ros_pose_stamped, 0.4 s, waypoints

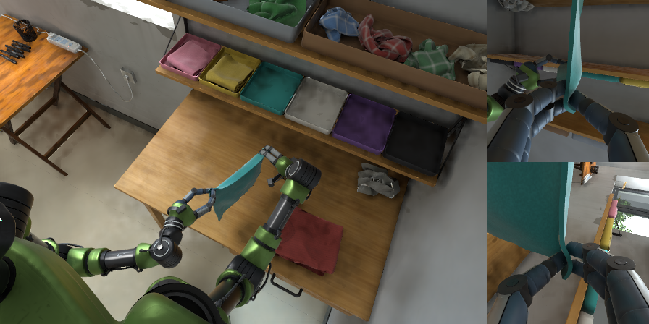R 685 -113 1070, 40 85 -34, -11 41 91, 0, tips 0 -8 146, 12 7 148, -12 7 148. L 457 -20 1069, 93 -34 -12, 34 94 1, 0, tips 0 7 146, 12 -4 148, -12 -4 146. Base. Camera 120 -305 2017, 45 22 -86, 46 -89 1
right_pose: {position: {x: 0.6854, y: -0.1132, z: 1.0697}, orientation: {x: 0.066, y: 0.814, z: 0.539, w: 0.203}}
right_gripper: {position: 0.0000}
right_thumb: {thumb_x: 0.0000, thumb_y: -0.0078, thumb_z: 0.1464}
right_index: {index_x: 0.0115, index_y: 0.0069, index_z: 0.1476}
right_middle: {middle_x: -0.0115, middle_y: 0.0068, middle_z: 0.1475}
left_pose: {position: {x: 0.4573, y: -0.0205, z: 1.0687}, orientation: {x: 0.132, y: 0.736, z: -0.114, w: 0.655}}
left_gripper: {position: 0.0000}
left_thumb: {thumb_x: 0.0000, thumb_y: 0.0072, thumb_z: 0.1459}
left_index: {index_x: 0.0115, index_y: -0.0039, index_z: 0.1478}
left_middle: {middle_x: -0.0115, middle_y: -0.0045, middle_z: 0.1463}
base: {forward: 0.0000, left: 0.0000, turn_left: 0.000}

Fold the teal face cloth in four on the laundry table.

right_pose: {position: {x: 0.6866, y: -0.0886, z: 1.0323}, orientation: {x: 0.075, y: 0.829, z: 0.516, w: 0.203}}
right_thumb: {thumb_x: 0.0000, thumb_y: 0.0106, thumb_z: 0.1373}
right_index: {index_x: 0.0115, index_y: -0.0070, index_z: 0.1412}
right_middle: {middle_x: -0.0115, middle_y: -0.0077, middle_z: 0.1404}
left_pose: {position: {x: 0.4601, y: 0.0024, z: 1.0294}, orientation: {x: 0.131, y: 0.739, z: -0.114, w: 0.651}}
left_thumb: {thumb_x: 0.0000, thumb_y: -0.0104, thumb_z: 0.1370}
left_index: {index_x: 0.0115, index_y: 0.0112, index_z: 0.1405}
left_middle: {middle_x: -0.0115, middle_y: 0.0074, middle_z: 0.1407}
base: {forward: -0.0001, left: 0.0000, turn_left: 0.000}
